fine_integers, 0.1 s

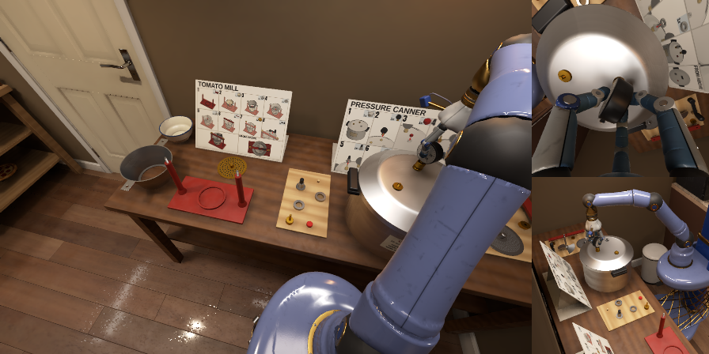R 548 -188 302, -4 6 -100, 48 -87 -7, 21, tips 0 -25 147, 10 10 144, -12 10 144. Base. Camera 15 168 735, 62 14 -78, 22 -98 0
54824,-18849,30172,-29764,-7623,285,2050,0,-2463,14693,1041,998,14381,-1180,1035,14360,0,0,0

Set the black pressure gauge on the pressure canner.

54653,-18886,30145,-30280,-5137,202,552,0,-1221,14197,845,205,14123,-1098,132,14152,19,25,2
